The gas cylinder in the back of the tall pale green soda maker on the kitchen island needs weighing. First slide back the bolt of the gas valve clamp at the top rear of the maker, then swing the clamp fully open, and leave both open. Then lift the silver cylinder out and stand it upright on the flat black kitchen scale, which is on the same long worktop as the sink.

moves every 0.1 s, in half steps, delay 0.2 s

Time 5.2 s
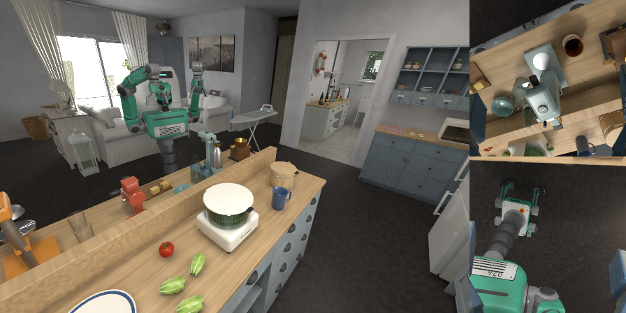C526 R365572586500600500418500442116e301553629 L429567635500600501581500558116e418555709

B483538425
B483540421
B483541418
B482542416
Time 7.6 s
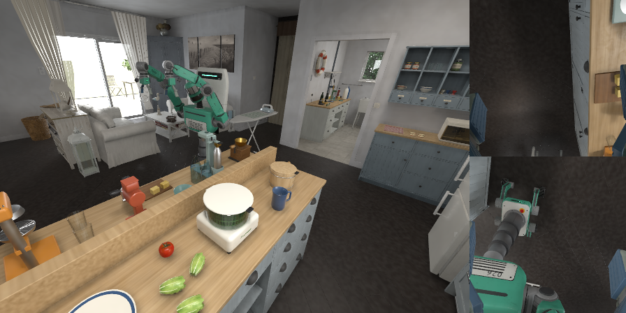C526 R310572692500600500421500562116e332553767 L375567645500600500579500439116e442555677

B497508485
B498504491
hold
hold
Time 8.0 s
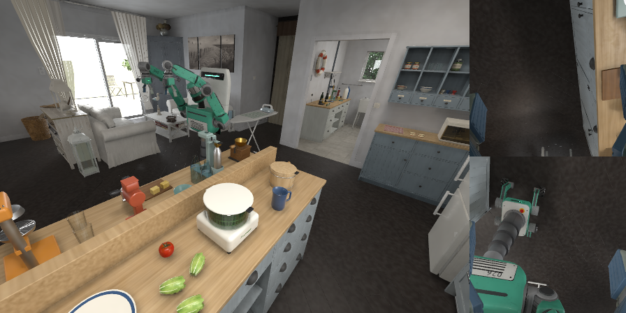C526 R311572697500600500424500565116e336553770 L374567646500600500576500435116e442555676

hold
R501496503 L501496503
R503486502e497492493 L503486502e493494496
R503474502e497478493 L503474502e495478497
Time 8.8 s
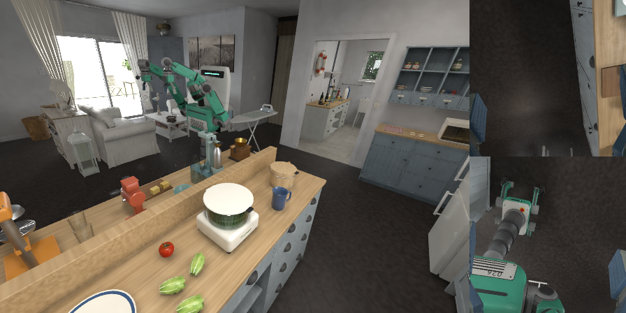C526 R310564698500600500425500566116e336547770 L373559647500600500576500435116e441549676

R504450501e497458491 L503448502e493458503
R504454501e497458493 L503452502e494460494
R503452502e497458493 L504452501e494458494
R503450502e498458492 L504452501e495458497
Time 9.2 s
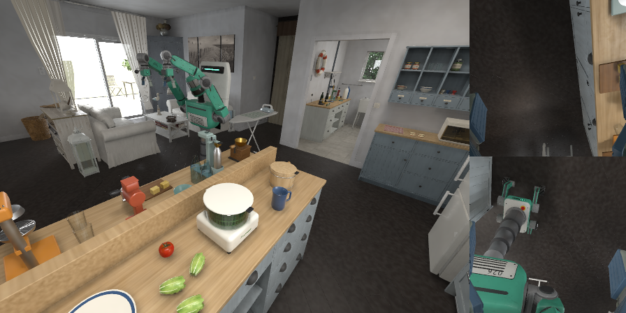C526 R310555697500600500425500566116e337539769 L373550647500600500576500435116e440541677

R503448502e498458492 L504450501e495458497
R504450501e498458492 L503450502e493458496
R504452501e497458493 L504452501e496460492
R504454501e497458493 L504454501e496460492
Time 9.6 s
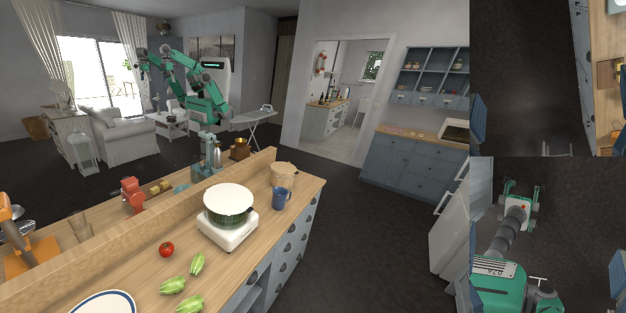C526 R310544698500600500425500566116e337527769 L373539647500600500576500435116e440529677

R503458502e497458498 L504460501e499460483
R503468502e496464499 L504470501e504464486
Re495480497 L504484501e500480493
R504494501 Le495498497
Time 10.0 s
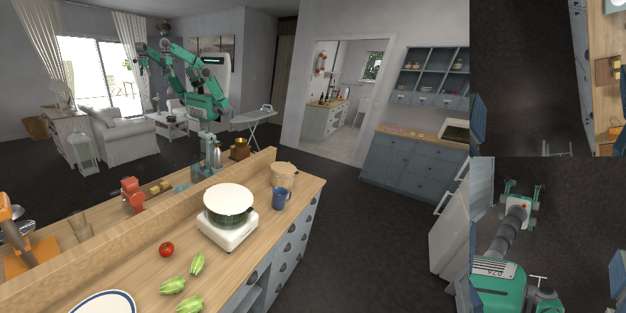C526 R310536698500600500425500566116e337519770 L373531647500600500576500435116e441521676

hold
hold
hold
L525512488500492500494
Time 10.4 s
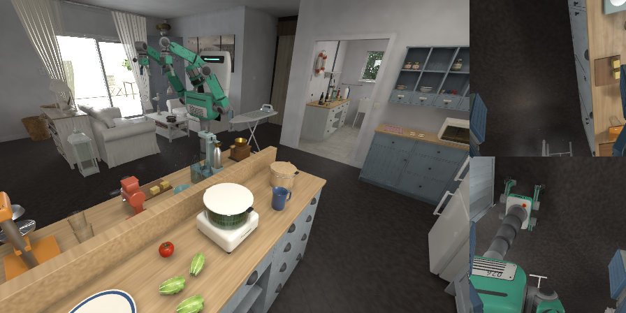C526 R310535697500600500425500566116e336517770 L373530647500600500576500435116e442518676

L545528472502482501485
L567538454504474501500
L577546443504468501475
L580552438504466501500
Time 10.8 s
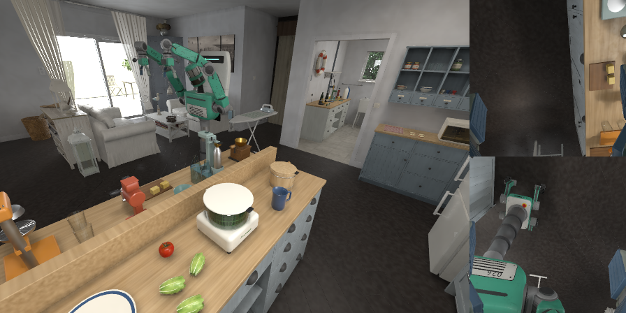C526 R310535698500600500425500566116e336517770 L378535643500600501581500441116e448516675

L579554440504466501480
L579556442504464501500
L578556444504464501490
L577552443503466499500e554506473
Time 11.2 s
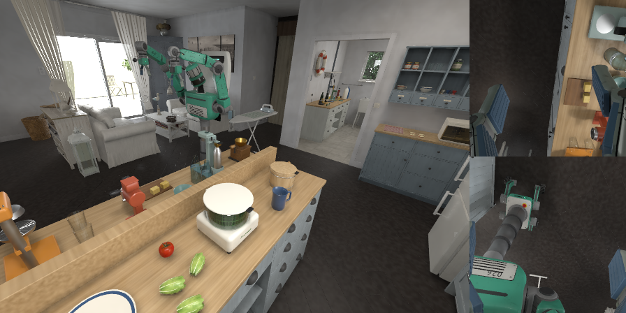C526 R310535697500600500425500566116e336517770 L394547630499600505593503463082e464513671

L576550440503466499491
L575552442503466499500
L576556445503466499490
L576554445503466499500
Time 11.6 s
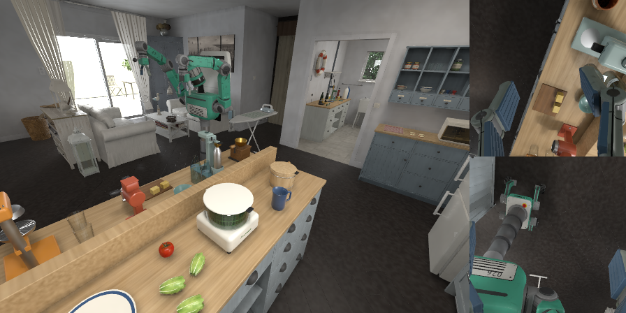C526 R310535697500600500425500566116e336517770 L413560615497600508600504491063e480514666

L577552443504466501491
L577552443504466501500e537520470
L577554443503464499490e533520469
L575552442503464499500e527520470
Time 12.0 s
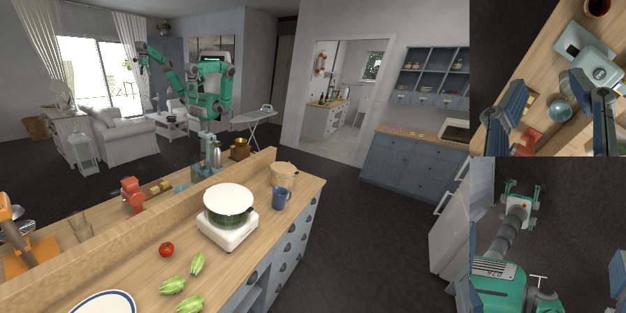C526 R310535697500600500425500566116e336517770 L429572603494599511599504516044e489517661

L574550444503466499491e523522470
L572550442503466499500e521524466
L572552442503466499490e517526463
L572552442503466499500e516528462
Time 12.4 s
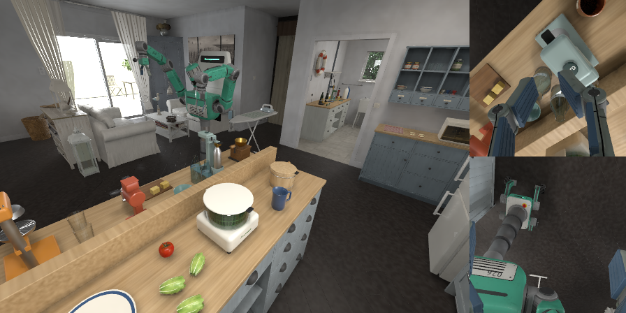C526 R311535697500600500425500566116e336517770 L443583591492599512592503538024e494520657

L574552444503466499493e514530461
L573550445503466499500e512532460
L568548449503466499495e511534462
L557540459503472499500e509532465
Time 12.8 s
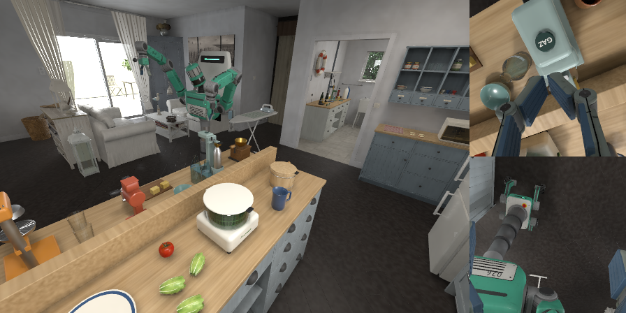C526 R311535697500600500425500566116e336517770 L458595578489599512580502560005e499526650

L544528470501480498500
L524512485
L506500499498496499500
L498494506
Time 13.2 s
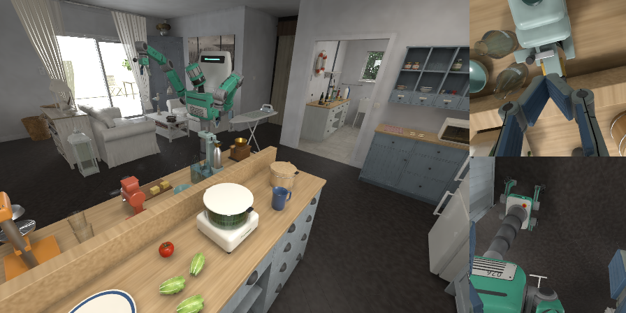C526 R311535697500600500425500566116e336517771 L470603569487598512567500574000e502532643

hold
hold
hold
L499496504
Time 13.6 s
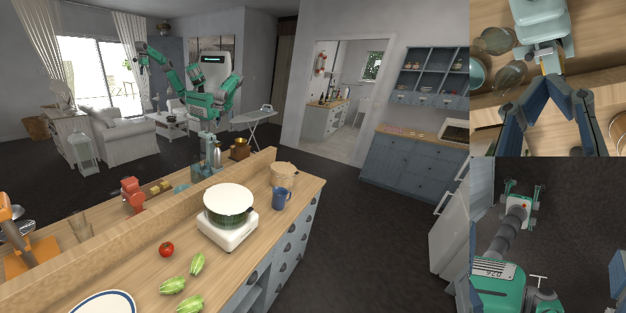C526 R310535697500600500425500566116e336517771 L470603569487598512567500574000e502532644

L498494506
L498492506
hold
hold
hold
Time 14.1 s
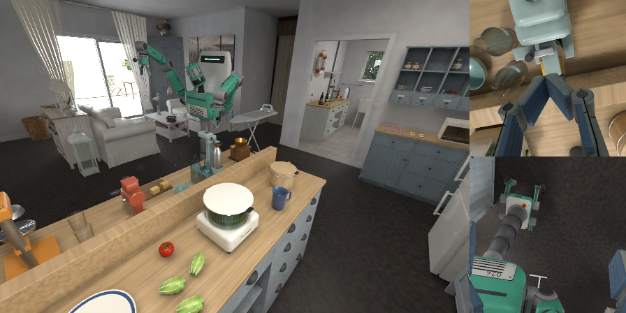C526 R310535697500600500425500566116e336517771 L470603570487598512567500574000e502532644

L495520511506500506500
L492544519511500512500
L491562525513500516500
L489566527515500517500
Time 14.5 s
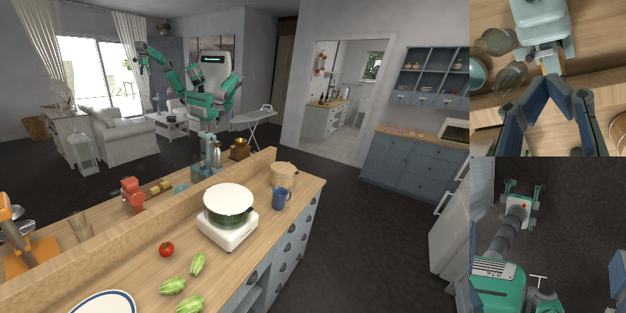C526 R310535697500600500425500566116e336517771 L469606571484598514567500574000e503534642

L491562518511498512500e521538473
L493552507
L487530494
L481512485
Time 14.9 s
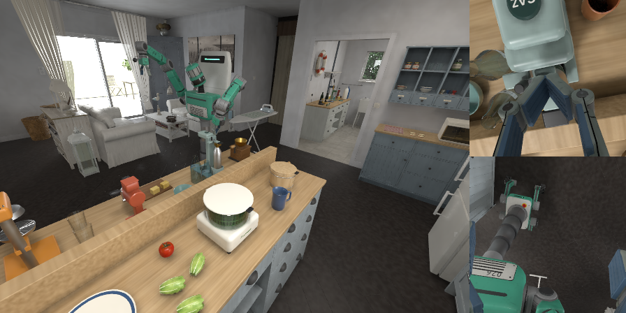C526 R311535697500600500425500566116e336517771 L467618574475594523567500575000e507539639

L477500477
L477498477
L478498478
L481498482
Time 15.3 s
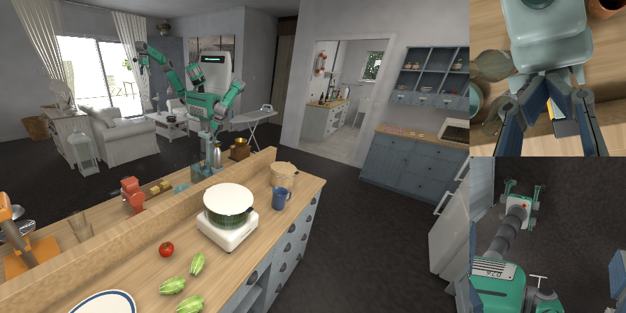C526 R310535697500600500425500566116e336517771 L463623570475594523566500575000e503543633

L489498491
L496498499
L497496501499500502500
hold
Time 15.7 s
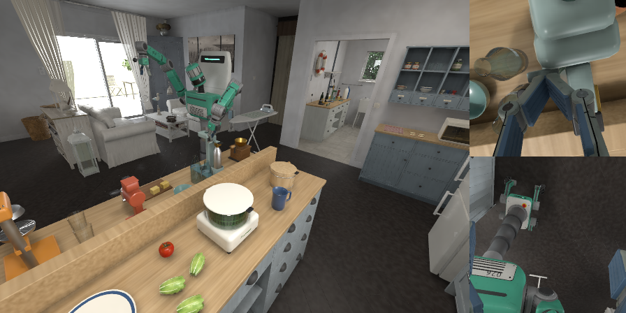C526 R311535697500600500424500566116e336517771 L461623567475594523566500575000e500544631

L502496501
L524494497504500505500
L552490491509500508500
L578492480515500517500
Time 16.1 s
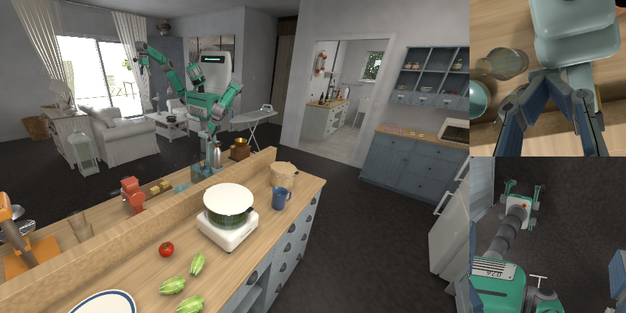C526 R311535697500600500425500566116e336517771 L461623567474594523566500575000e500544631

L592498470520500523500
L585524470522500524500
L563546477518500519500
L531552494513500513500
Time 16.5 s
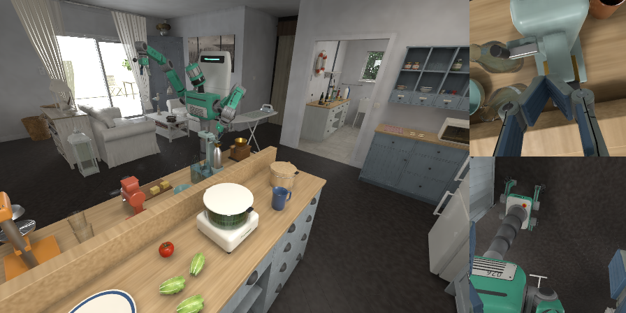C526 R310535697500600500425500566116e336517771 L475622562464588532566500575000e507555627

L506538513506500509500
L488506525502500504500
L482476527
L484456520
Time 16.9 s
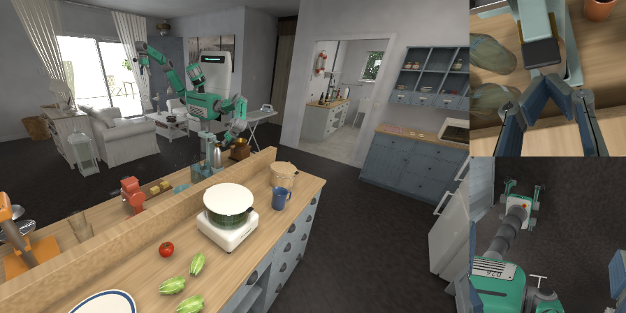C526 R311535696500600500424500566116e336517771 L483633559454579541566500575000e510568622

L486450514e498486506
L485448512498500499500e497486505
L483450515e496482507
L478452522499500497500e496476509
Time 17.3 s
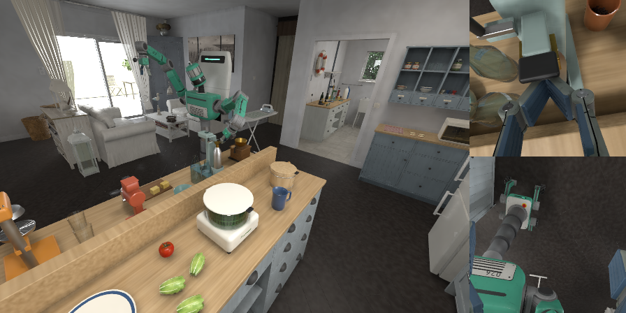C526 R310535697500600500425500566116e336516771 L480626562454579540566500575000e511563624

L475458527
L474464528498500499500
L477472528
L481478525
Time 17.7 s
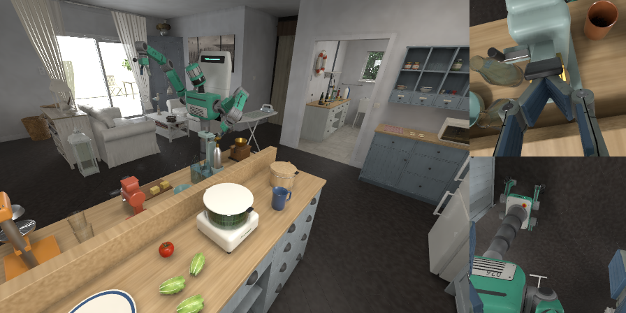C526 R311535697500600500425500566116e336516771 L475616566455580540566500575000e512555629

L484484520
L483488518
L483490518498500499500
L483492518
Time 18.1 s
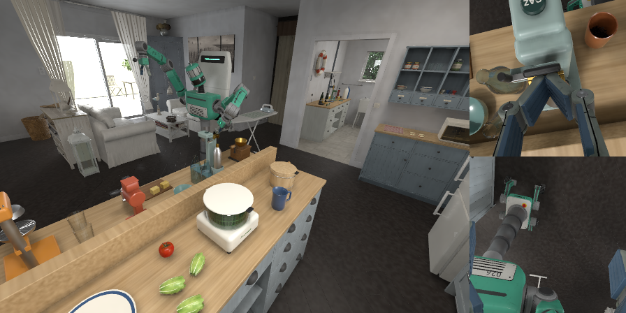C526 R310535697500600500425500566116e336516771 L472613569455580539566500575000e513552631

L485492519
L491494513
hold
L502494504
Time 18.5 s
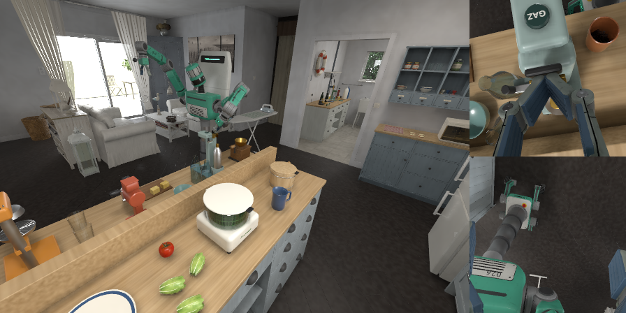C526 R311535697500600500425500566116e336516771 L468612572456581538566500575000e513549633

L509494497
L521494487
L526494483
L519496489
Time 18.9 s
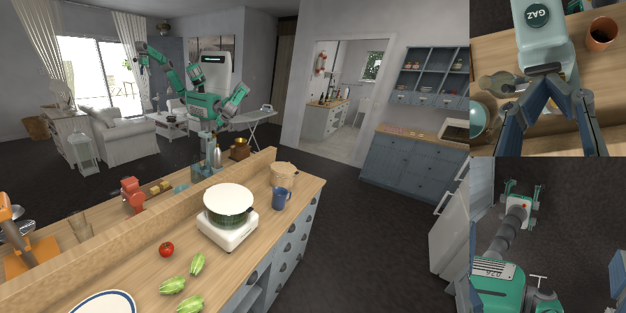C526 R310535697500600500425500566116e336516771 L470612571456581539566500575000e512550632

L509496497
hold
hold
L498496506
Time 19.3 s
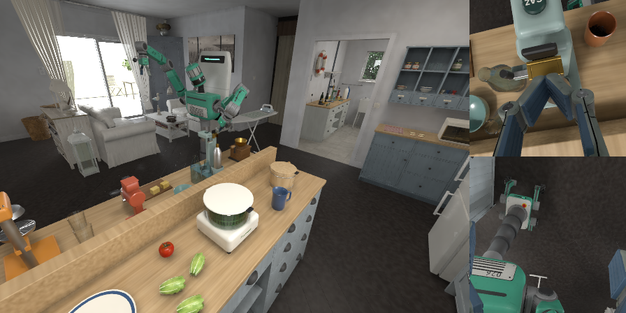C526 R310535697500600500425500566116e336516771 L473612568456581539566500575000e512552631

hold
L498496506
L498496506
hold
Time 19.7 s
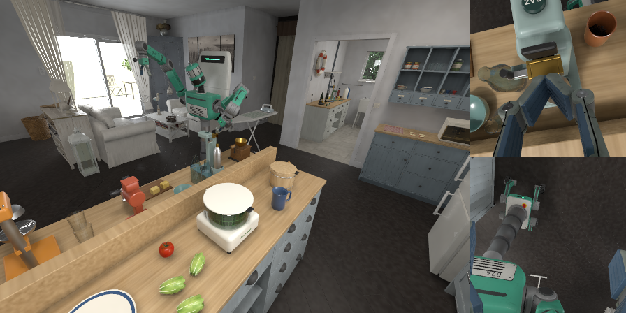C526 R310535697500600500425500566116e336516771 L473612568456581539566500575000e512552631

hold
L512506493500500500526
L524520482500500500540
L523548484500500500540
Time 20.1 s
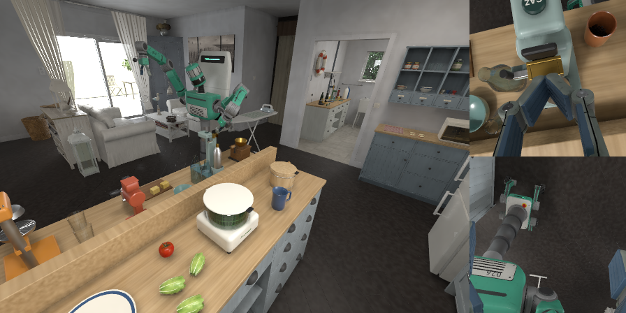C526 R310535697500600500425500566116e336516771 L473612568456581539566500575000e512553630

L511566495500502500540
L501572506500500500539
L492564512498500499513e505528489
L486548517
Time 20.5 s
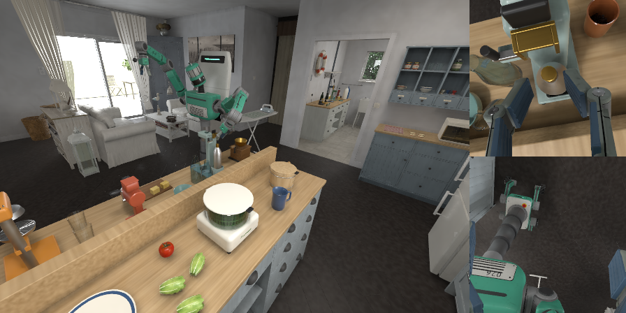C526 R311535697500600500425500566116e336516771 L476625565456580540567500575048e511559626

L483536522500500500497
L481528521
L482524519
L491510513
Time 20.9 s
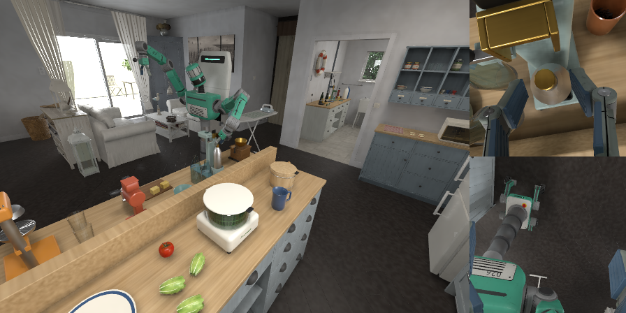C526 R311535697500600500425500566116e336516771 L473635568456580540567500574045e513561626

L497500508
hold
hold
hold
hold
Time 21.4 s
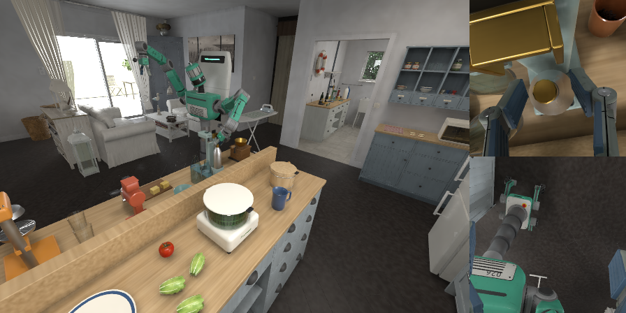C526 R310535697500600500425500566116e336516771 L472637569456581540567500575045e513561626

hold
L502496504
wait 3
L502494501498500499489
L501494498498500499460
L501496498500500500460
